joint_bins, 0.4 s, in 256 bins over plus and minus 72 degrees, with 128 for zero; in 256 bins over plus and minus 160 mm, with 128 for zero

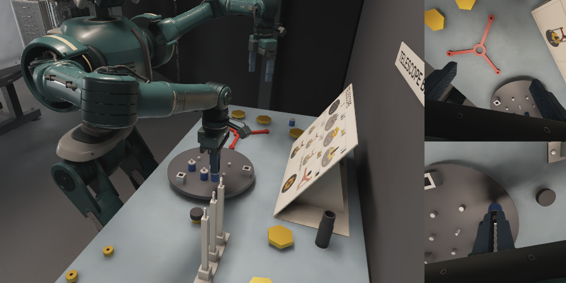R joints 100 33 -109 111 -88 75 -104, 408 -108 909, 1 -2 -100, 1 -100 2, 7. L joints 124 56 -113 103 -70 92 -96, 439 280 1069, 0 0 -100, 65 -76 0, 110. Torso joints 385. Base. Camera 622 -753 1382, -28 82 -50, 94 33 1

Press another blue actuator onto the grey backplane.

125 110 128 116 129 126 134 0 128 128 128 128 128 128 128 255 128 128 128 128
